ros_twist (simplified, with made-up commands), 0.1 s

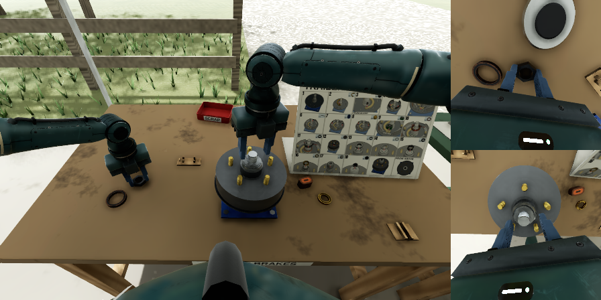R 465 -72 991, 0 0 -100, 25 -97 0, 54. L 510 281 818, 0 0 -100, 50 -87 0, 35. Base. Head 0 44. Camera 112 0 1337, 72 0 -70, 0 -100 0

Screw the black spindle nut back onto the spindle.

right_twist: {linear: {x: -0.010, y: -0.195, z: 0.023}, angular: {x: 0.00, y: 0.00, z: 0.00}}
right_gripper: {position: 0.054}
left_twist: {linear: {x: 0.006, y: -0.037, z: 0.153}, angular: {x: 0.00, y: 0.00, z: 0.18}}
left_gripper: {position: 0.024}
cmd_vel: {linear: {x: 0.000, y: 0.000}, angular: {z: 0.00}}
head: {pan: 0.00, tilt: 0.00}
